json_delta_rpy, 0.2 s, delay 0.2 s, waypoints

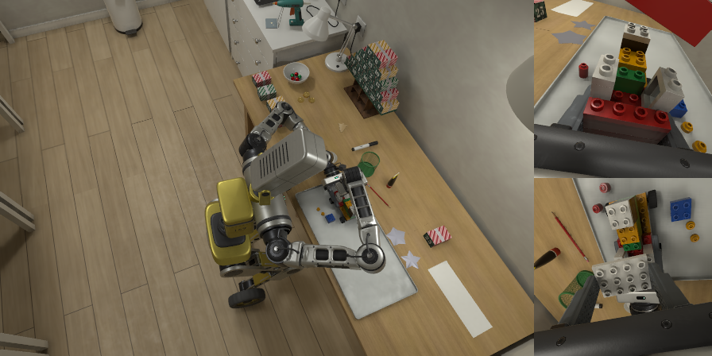R 397 -19 164, 25 16 -95, -95 -12 -27, 63. L 402 -9 41, 14 -94 -31, -99 -15 0, 64. Base. Camera -115 -569 1454, 14 46 -88, 97 -24 2

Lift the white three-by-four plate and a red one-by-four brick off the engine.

{"right": {"position": {"x": 14.3, "y": -92.4, "z": -10.9}, "rotation": {"roll": 9.2, "pitch": 5.5, "yaw": -2.2}, "grip": 0.48}, "left": {"position": {"x": -0.7, "y": -0.3, "z": 0.1}, "rotation": {"roll": 0.0, "pitch": 0.3, "yaw": 0.5}, "grip": 0.49}, "base": {"forward": -0.3, "left": 0.0, "turn_left": 0.0}}
